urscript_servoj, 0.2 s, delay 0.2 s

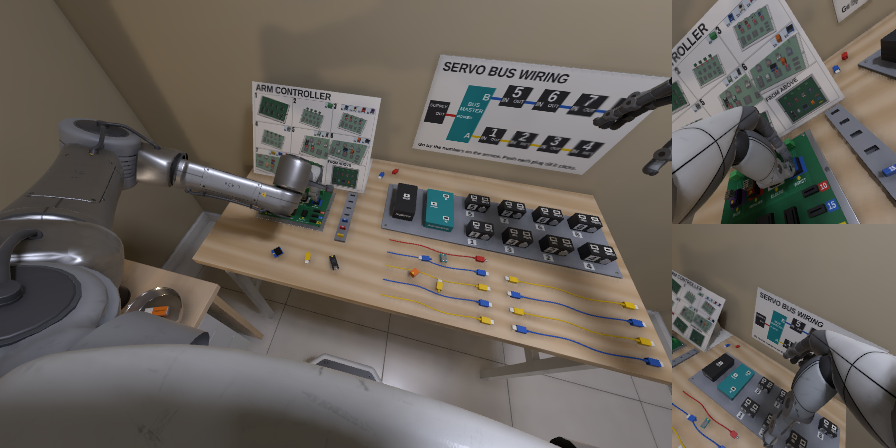R joints 56 94 -43 97 -71 59 -166, 584 -367 389, -5 29 -95, 99 17 0, 104, tips 9 -10 133, 25 112 135, 6 113 135, -11 113 131. L joints 59 58 -91 113 20 -63 99, 633 214 45, 4 1 -100, -100 -8 -4, 0, tips 17 -38 134, 18 -61 135, 7 -48 68, -11 -47 60. Torso joints 754. Base. Head 14 54. Camera 126 17 642, 56 14 -82, 25 -97 0
servoj([0.9693, 1.6377, -0.7563, 1.6946, -1.2347, 1.0233, -2.9013]) # right
rq_move(0) # right
set_thumb([0.009, -0.010, 0.133]) # right
set_index([0.025, 0.112, 0.135]) # right
set_middle([0.006, 0.113, 0.135]) # right
set_ring([-0.011, 0.113, 0.131]) # right
servoj([1.0283, 1.0092, -1.5921, 1.9769, 0.3458, -1.0969, 1.7337]) # left
rq_move(255) # left
set_thumb([0.017, -0.038, 0.134]) # left
set_index([0.018, -0.061, 0.135]) # left
set_middle([0.007, -0.048, 0.068]) # left
set_ring([-0.011, -0.047, 0.060]) # left
set_torso([0.754])
set_base([0.000, 0.000, 0.0000])
set_head([0.2504, 0.9500])

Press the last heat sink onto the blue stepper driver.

servoj([0.9700, 1.6364, -0.7567, 1.6936, -1.2355, 1.0241, -2.9011]) # right
set_middle([0.007, 0.113, 0.135]) # right
servoj([1.0232, 1.0054, -1.5925, 1.9698, 0.3411, -1.0931, 1.7341]) # left
set_thumb([0.018, -0.053, 0.130]) # left
set_index([0.020, -0.047, 0.129]) # left
set_base([0.000, 0.000, 0.0001])
set_head([0.2520, 0.9487])
